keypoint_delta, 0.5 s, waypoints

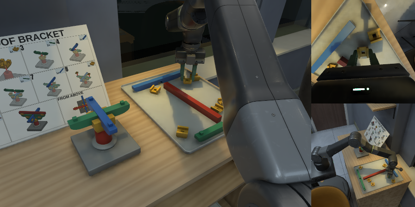R 138 449 833, 0 100 0, 100 0 -4, 33. Base. Camera 488, 1 57 82, 100 -2 0

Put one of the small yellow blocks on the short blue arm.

R501465500510500499491500500 B500500500
